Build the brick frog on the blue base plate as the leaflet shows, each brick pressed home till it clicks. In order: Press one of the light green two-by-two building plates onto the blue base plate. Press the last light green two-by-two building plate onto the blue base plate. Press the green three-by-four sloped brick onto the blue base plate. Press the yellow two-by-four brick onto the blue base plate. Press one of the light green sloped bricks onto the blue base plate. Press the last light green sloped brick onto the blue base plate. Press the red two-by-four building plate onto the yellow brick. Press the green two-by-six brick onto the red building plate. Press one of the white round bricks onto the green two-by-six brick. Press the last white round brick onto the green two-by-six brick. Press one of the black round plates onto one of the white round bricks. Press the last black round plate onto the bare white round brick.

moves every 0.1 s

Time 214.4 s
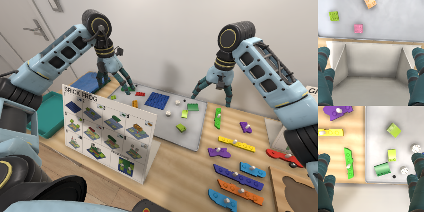C547 R549582342500600500406500535112t519434631i519566631m481566631r481434631e580556278 L453578354500600500594500466111t519566631i519434631m481434631r481566631e401554308 E520547

R501499498 L501499499
R501497498 L500497499
R501492499e499492500 L500492498e501493501
R500484499e498484500 L500484498e501485500
R500476499e499476501 L501475498e502477500
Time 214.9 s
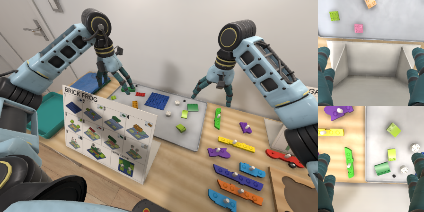C547 R549581342500600500406500535112t519434631i519566631m481566631r481434631e580555278 L453577354500600500594500466111t519566631i519434631m481434631r481566631e401554308 E520547

R500469498e498472501 L501469498e503474502
R501471498e498473501 L501471499e503475502
R501471498e498473501 L501471499e502474502
R501474498e499474500 L500474499e502475501
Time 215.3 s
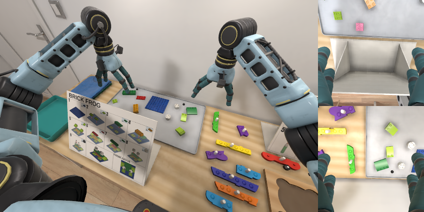C547 R549580342500600500406500535112t519434631i519566631m481566631r481434631e580555278 L453576354500600500594500466111t519566631i519434631m481434631r481566631e401554309 E520547

R500473498e499473500 L500472499e501473501
R500472498e499471500 L500471498e501472501
R500470498e499470501 L501469498e502470501
R501473499e499473500 L501473498e502474501
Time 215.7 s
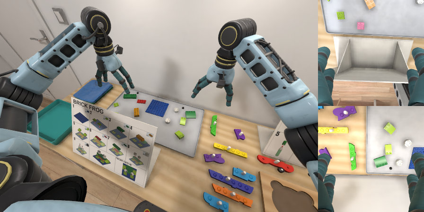C547 R549580341500600500406500535112t519434631i519566631m481566631r481434631e580555278 L453576354500600500594500466111t519566631i519434631m481434631r481566631e401554308 E520547

R501473499e499473500 L501473499e501474501
R501475499e499475500 L501475499e501476501
R500478498e499478500 L500478499e501478501
R501485498e500482500 L500484498e499481499
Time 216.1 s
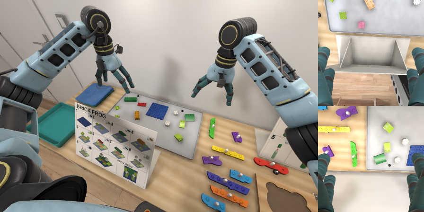C547 R549579342500600500406500535112t519434631i519566631m481566631r481434631e580554278 L453576354500600500594500466111t519566631i519434631m481434631r481566631e401553308 E520547

hold
hold
hold
L501499499
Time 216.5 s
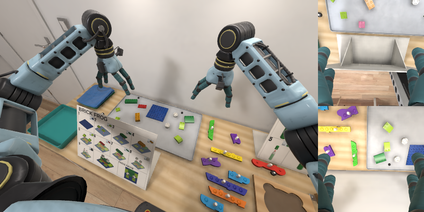C547 R549582342500600500406500535112t519434631i519566631m481566631r481434631e580556278 L453578354500600500594500466111t519566631i519434631m481434631r481566631e401554308 E520547

hold
hold
B500501501
B504507505
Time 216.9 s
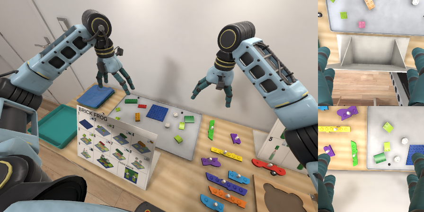C547 R549582342500600500406500535112t519434631i519566631m481566631r481434631e580556277 L453578354500600500594500466111t519566631i519434631m481434631r481566631e401554308 E520547

B511519514
B518533524
B523545533
B526552538
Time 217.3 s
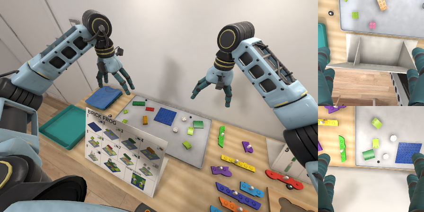C547 R548582342499600500406500535112t519434631i519566631m481566631r481434631e578556279 L452577355500600500594500465111t519566631i519434631m481434631r481566631e399554309 E520547

B527554539
B526550536
B522543531
R504498495 B516532524
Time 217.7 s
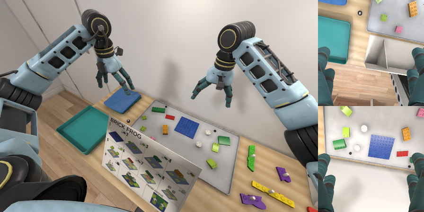C547 R550582341501600499406501535112t519434631i519566631m481566631r481434631e582556276 L453578354501600500594499466111t519566631i519434631m481434631r481566631e402554307 E520547

B509518514
hold
B501501500
B501501500
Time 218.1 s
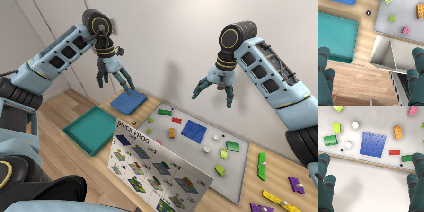C547 R550581341500600500406500535112t519434631i519566631m481566631r481434631e582556277 L454577354500600500594500465111t519566631i519434631m481434631r481566631e401554308 E520547

B501502501
B502503503
B502504503
B503505504
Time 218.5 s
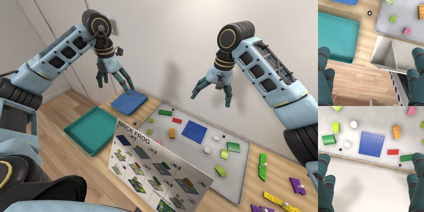C547 R549582342500600500406500535112t519434631i519566631m481566631r481434631e580556277 L453578354501600500594499466111t519566631i519434631m481434631r481566631e401554308 E520547

B503506504
B504506505
B504507505
B504508506
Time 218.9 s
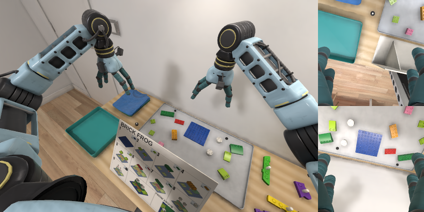C547 R549582342500600500406500535112t519434631i519566631m481566631r481434631e580556278 L453578354500600500594500466111t519566631i519434631m481434631r481566631e401554308 E520547

B504508506
B504508506
B505509506
B505510507
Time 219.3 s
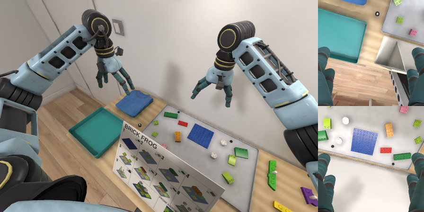C547 R549581342500600500406500535112t519434631i519566631m481566631r481434631e580556278 L453578354500600500594500466111t519566631i519434631m481434631r481566631e401554308 E520547

B506510507
B505510507
B505510507
B505510508
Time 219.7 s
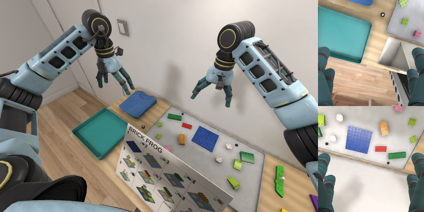C547 R549582342500600500406500535112t519434631i519566631m481566631r481434631e580556277 L453578354500600500594499466111t519566631i519434631m481434631r481566631e401554308 E520547

B506509508
B506509507
B505510507
B505510507
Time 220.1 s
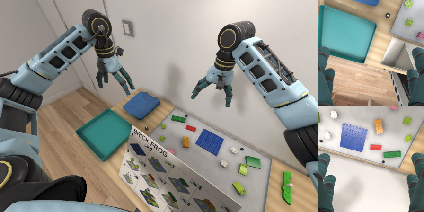C547 R549582342500600500406500535112t519434631i519566631m481566631r481434631e580556277 L453578354500600500594500466111t519566631i519434631m481434631r481566631e401554308 E520547

B505509507
B505508506
B504508506
B504508506
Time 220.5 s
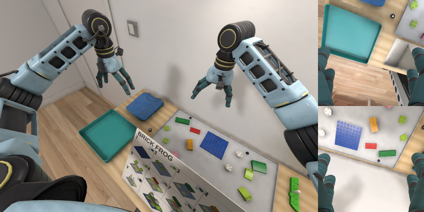C547 R549582342500600500406500535112t519434631i519566631m481566631r481434631e581556277 L453578354500600500594499466111t519566631i519434631m481434631r481566631e401554308 E520547

B504507505
B504506504
B503505504
B502505504
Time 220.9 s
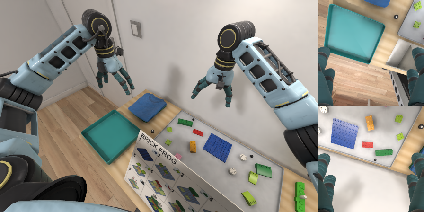C547 R549582342500600500406500535112t519434631i519566631m481566631r481434631e581556277 L453578354500600500594499466111t519566631i519434631m481434631r481566631e401554308 E520547

B502504503
B502503502
B502502502
hold
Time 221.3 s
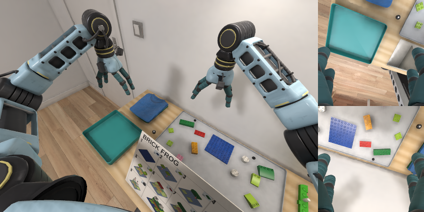C547 R549582342500600500406500535112t519434631i519566631m481566631r481434631e581556277 L453578354500600500594499466111t519566631i519434631m481434631r481566631e401554308 E520547

B500501501
hold
hold
hold
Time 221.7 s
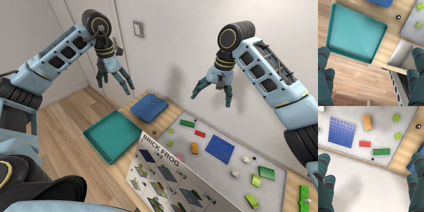C547 R549581342500600500406500535112t519434631i519566631m481566631r481434631e580556278 L453578354500600500594500466111t519566631i519434631m481434631r481566631e401554308 E520547

hold
hold
hold
hold
hold
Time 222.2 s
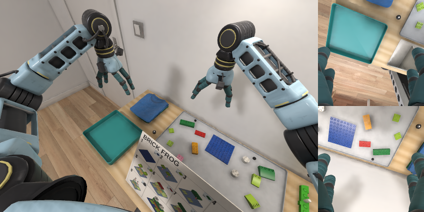C547 R549582342500600500406500535112t519434631i519566631m481566631r481434631e580556278 L453578354500600500594500466111t519566631i519434631m481434631r481566631e401554308 E520547

hold
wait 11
B500507500
B499521500
B498534500
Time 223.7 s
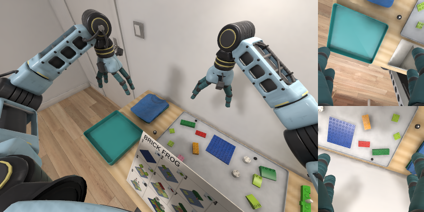C547 R548582342499600500406499535112t519434631i519566631m481566631r481434631e578556278 L452577354500600500594500466111t519566631i519434631m481434631r481566631e398554309 E520547

B497540500
B498537500
B499527500
B500513502
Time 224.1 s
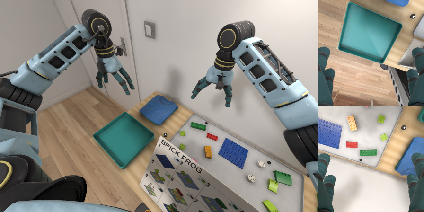C547 R550581341501600499406501535112t519434631i519566631m481566631r481434631e583556277 L453578354501600500594499466111t519566631i519434631m481434631r481566631e404554307 E520547

B502507511
B506511527
B511521544
B514529558
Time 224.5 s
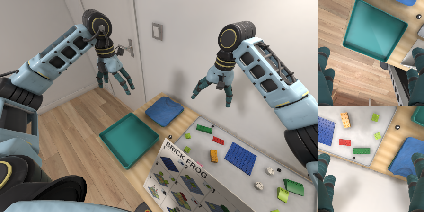C547 R548582342499600500406499535112t519434631i519566631m481566631r481434631e577556280 L452577355499600500594501466111t519566631i519434631m481434631r481566631e398554310 E520547

B516533566
B516534569
B515532564
B512526554
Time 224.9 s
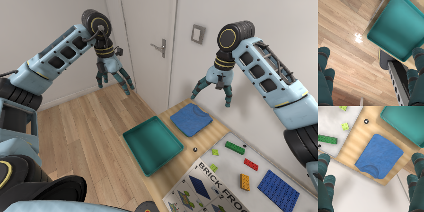C547 R549582341500600499406501535112t519434631i519566631m481566631r481434631e581556276 L453578354501600500594499466111t519566631i519434631m481434631r481566631e402554307 E520547

B509519540
B505510522
hold
hold
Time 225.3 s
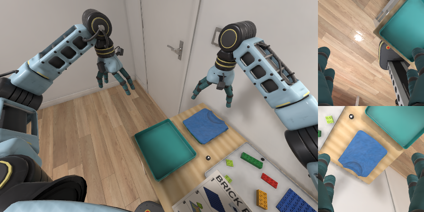C547 R550581341500600499406501535112t519434631i519566631m481566631r481434631e582556276 L454578354501600500594499466111t519566631i519434631m481434631r481566631e402554307 E520547

hold
hold
hold
hold
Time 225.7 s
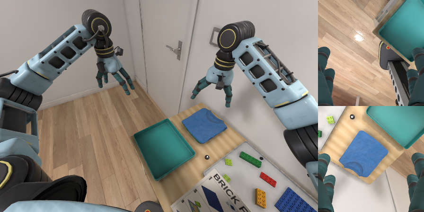C547 R549582342500600500406500535112t519434631i519566631m481566631r481434631e580556278 L453578354500600500594500466111t519566631i519434631m481434631r481566631e401554308 E520547

hold
hold
hold
hold
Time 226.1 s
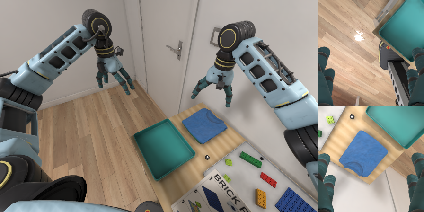C547 R549582342500600500406500535112t519434631i519566631m481566631r481434631e580556278 L453578354500600500594500466111t519566631i519434631m481434631r481566631e401554308 E520547

hold
E497500
E482502
E455506
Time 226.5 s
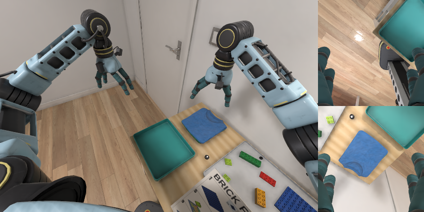C547 R547581342500600500406500533112t519434631i519566631m481566631r481434631e580556279 L451578353500600500594499467111t519566631i519434631m481434631r481566631e400554306 E519547

E421510
E388514
E363517
E349519
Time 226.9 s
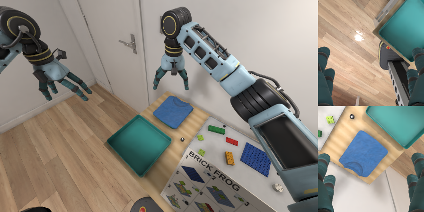C550 R500581354500600500400500494112t519434631i519566631m481566631r481434631e555555307 L407577327500600500600500506111t519566631i519434631m481434631r481566631e378553264 E497549

E348519
E359517
E382514
E414511
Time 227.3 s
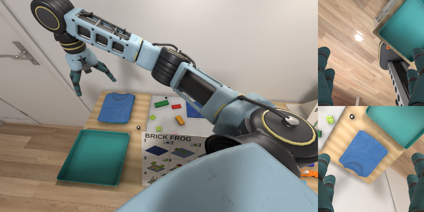C554 R430579335500600500421500438112t519434631i519566631m481566631r481434631e501554327 L369575259500600500579500562111t519566631i519434631m481434631r481566631e381552191 E462554

E450506
hold
hold
hold
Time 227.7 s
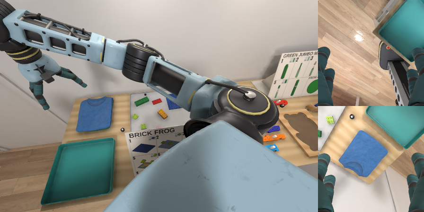C555 R414579322500600500433500426112t519434631i519566631m481566631r481434631e485553327 L366575237500600500567500574111t519566631i519434631m481434631r481566631e390552172 E452555

hold
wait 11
R506505501t500508500i500492500m500492500r500508500e505500505
R511511501t500512500i500488500m500488500r500512500e511501511
R519521502500502500500t500511500i500489500m500489500r500511500e520506518
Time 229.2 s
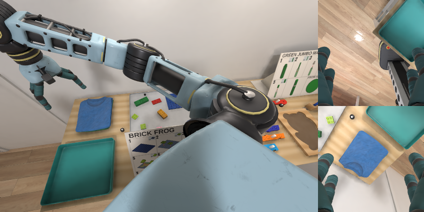C555 R415580322500600500433500426102t519442632i519559632m481559632r481441632e487553329 L367575237500600500567499574111t519566631i519434631m481434631r481566631e390552172 E452555

R526529503500503500500t500511499i500489499m500489499r500511499e528509523
R533539504500507500500t500511499i500489499m500489499r500511499e535508527
R538545504499510500500t500511494i500489496m500489496r500511496e540511527
R542550505499512500500t500514486i500488488m500488488r500512488e542516524
